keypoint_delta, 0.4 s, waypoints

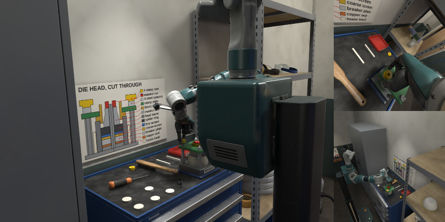R 59 340 1223, 0 100 0, 38 0 93, 23, tips 14 21 124, 15 73 125, 6 44 66, -10 41 58, -22 41 53. Base. Camera 496, -1 16 99, 100 4 0

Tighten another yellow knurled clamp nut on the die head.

R501501500537501498462501503t501498500i500500500m500499508r500500506l501498504 B500500500
